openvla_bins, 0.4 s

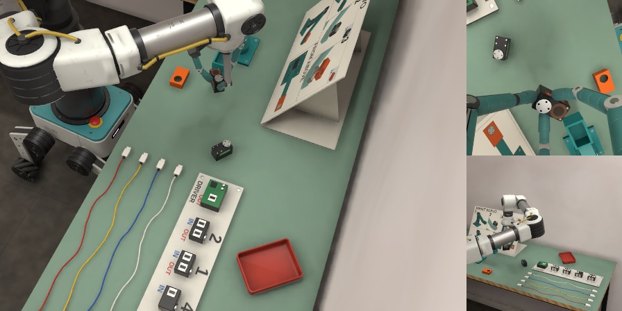R -33 -170 1196, -8 46 89, -27 -87 42, 22, tips 0 -16 199, 16 8 199, -16 9 199. Camera 1095, 6 -51 -86

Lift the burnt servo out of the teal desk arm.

125 164 183 129 124 118 11 128 124 129 132 131 130 123 130 130
